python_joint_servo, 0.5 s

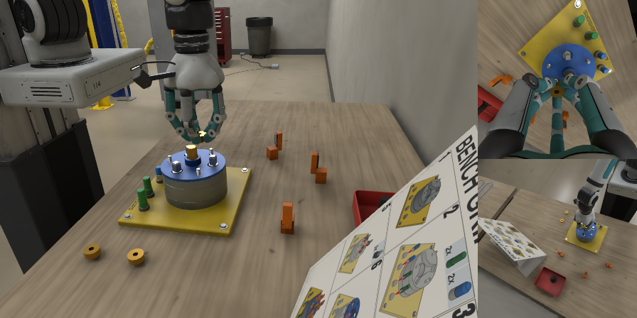R joints 22 13 128 -2 39 -108, 432 -153 155, -1 -2 -100, 2 100 -2, 19, tips 0 -18 146, 17 -5 147, 10 13 146, -11 14 146, -18 -5 147. Torso joints 755. Base. Camera 626 -697 392, -19 87 -46, 98 20 -4
arm.servo_j([0.375, 0.227, 2.237, -0.040, 0.676, -1.893])
arm.gripper.move(0.019)
arm.move_thumb(0.000, -0.018, 0.146)
arm.move_index(0.017, -0.005, 0.147)
arm.move_middle(0.010, 0.013, 0.146)
arm.move_ring(-0.011, 0.014, 0.146)
arm.move_little(-0.018, -0.005, 0.147)
torso.move(0.755)
base.move(0.000, 0.000, 0.000)

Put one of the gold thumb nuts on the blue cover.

arm.servo_j([0.235, 0.272, 2.291, -0.032, 0.585, -1.875])
arm.gripper.move(0.005)
arm.move_thumb(0.000, -0.003, 0.138)
arm.move_index(-0.004, 0.001, 0.134)
arm.move_middle(-0.002, -0.003, 0.134)
arm.move_ring(0.001, -0.002, 0.134)
arm.move_little(0.006, -0.002, 0.134)
